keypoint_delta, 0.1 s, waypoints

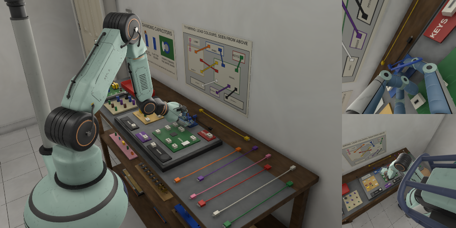R 32 687 1180, 72 56 42, -47 83 -31, 34, tips 0 29 102, 20 11 147, -18 15 147. Base. Camera 758, -4 49 87, 100 8 0

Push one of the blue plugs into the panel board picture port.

R504484499492511501494501504t500500499i500500500m504494500 B500500500
